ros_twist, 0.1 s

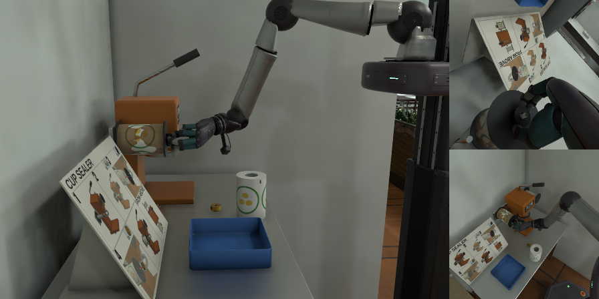R 704 -184 235, 98 -18 0, 18 95 -25, 26, tips 15 25 124, 24 67 125, 6 66 124, -10 40 63, -21 40 57. Base. Camera 836 1015 476, -23 -95 -22, -97 24 0

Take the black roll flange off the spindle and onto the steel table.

twist: {linear: {x: 0.000, y: 0.000, z: 0.000}, angular: {x: 0.00, y: 0.00, z: 0.00}}
gripper: {position: 0.011}
thumb: {thumb_x: 0.000, thumb_y: 0.000, thumb_z: 0.000}
index: {index_x: -0.001, index_y: -0.023, index_z: -0.002}
middle: {middle_x: 0.001, middle_y: -0.018, middle_z: -0.003}
ring: {ring_x: 0.000, ring_y: -0.001, ring_z: -0.010}
little: {little_x: 0.008, little_y: 0.011, little_z: -0.013}
cmd_vel: {linear: {x: 0.000, y: 0.000}, angular: {z: 0.00}}
